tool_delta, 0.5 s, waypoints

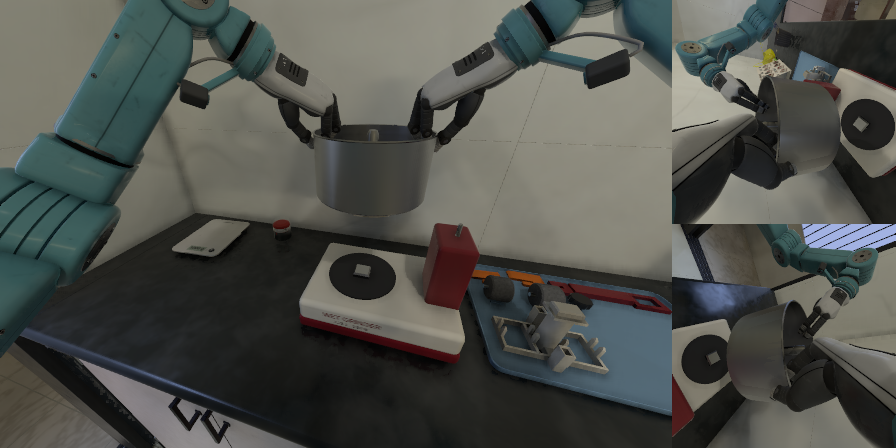R 158 68 390, 5 87 50, -99 -1 11, 0, tips 16 40 124, 21 50 126, 8 52 125. L -35 70 413, 8 79 61, -99 0 12, 0, tips 16 -41 123, 21 -52 125, 4 -53 124. Base. Head 0 29. Camera 449, 0 49 87, 100 0 0

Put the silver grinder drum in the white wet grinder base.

R559506547515500526501t504530484i497479489m496489494 L524501570518500524500t500474487i498520489m500509495 B500500500
